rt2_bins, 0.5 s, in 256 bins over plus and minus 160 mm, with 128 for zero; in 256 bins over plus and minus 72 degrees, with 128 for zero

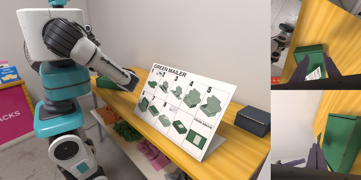R 360 290 943, 61 71 -34, -26 -22 -94, 0. L 327 470 957, 17 -20 -97, 77 63 0, 46. Base. Camera 9 -764 1264, 42 80 -42, 88 -48 -3

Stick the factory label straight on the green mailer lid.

0 136 126 108 128 128 127 255 153 87 114 138 137 128 163 128 128 128
